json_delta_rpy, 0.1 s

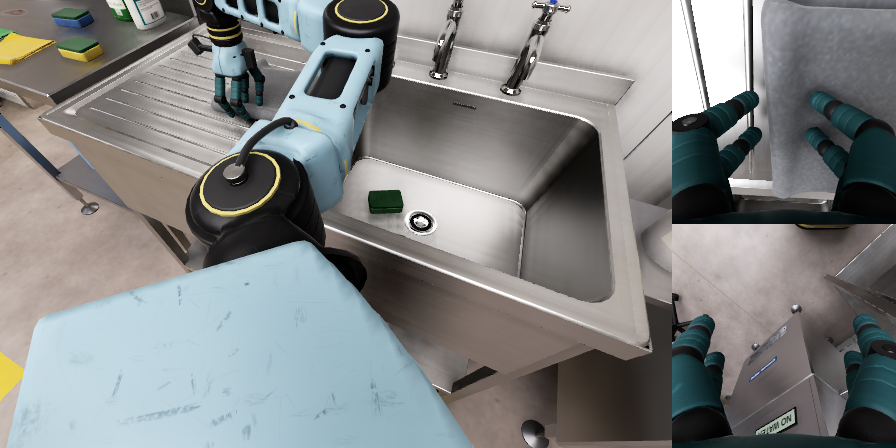R 418 -242 1033, 0 0 -100, 0 100 0, 112, tips 19 -66 131, 19 66 131, -19 66 131, -19 -66 131. L 95 711 923, 0 0 -100, 64 77 0, 41, tips 19 29 131, 19 -29 131, -19 -29 131, -19 29 131. Camera 77 70 1301, 20 56 -80, 94 -34 0

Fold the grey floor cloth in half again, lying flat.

{"left": {"position": {"x": 0.0, "y": -0.2, "z": -2.5}, "grip": 0.38}}
